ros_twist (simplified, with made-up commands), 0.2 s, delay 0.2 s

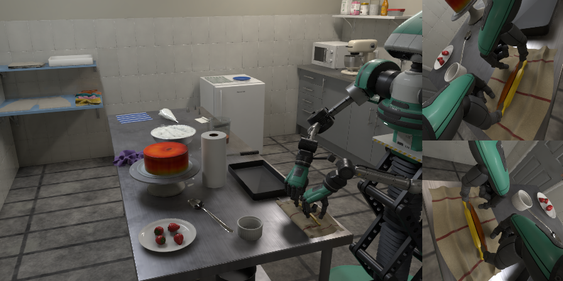R 501 7 879, -7 -6 -100, 79 60 -9, 17, tips 15 24 125, 15 69 126, 6 43 75, -10 40 66, -21 39 60. L 504 117 878, -8 5 -100, -81 59 9, 16, tips 15 -25 124, 15 -69 125, 6 -44 74, -10 -40 66, -21 -39 60. Base. Camera 1200 1125 1594, -28 -90 -34, -95 30 -1

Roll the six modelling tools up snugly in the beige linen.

right_twist: {linear: {x: 0.001, y: 0.001, z: -0.008}, angular: {x: 0.00, y: 0.00, z: 0.00}}
right_gripper: {position: 0.017}
right_thumb: {thumb_x: 0.000, thumb_y: 0.000, thumb_z: 0.000}
right_index: {index_x: 0.000, index_y: 0.000, index_z: 0.000}
right_middle: {middle_x: 0.000, middle_y: 0.000, middle_z: 0.000}
right_ring: {ring_x: 0.000, ring_y: 0.000, ring_z: 0.000}
right_little: {little_x: 0.000, little_y: 0.000, little_z: 0.000}
left_twist: {linear: {x: 0.009, y: 0.001, z: -0.009}, angular: {x: 0.00, y: 0.00, z: 0.00}}
left_gripper: {position: 0.016}
left_thumb: {thumb_x: 0.000, thumb_y: 0.000, thumb_z: 0.000}
left_index: {index_x: 0.000, index_y: 0.000, index_z: 0.000}
left_middle: {middle_x: 0.000, middle_y: 0.000, middle_z: 0.000}
left_ring: {ring_x: 0.000, ring_y: 0.000, ring_z: 0.000}
left_little: {little_x: 0.000, little_y: 0.000, little_z: 0.000}
cmd_vel: {linear: {x: 0.000, y: 0.000}, angular: {z: 0.00}}
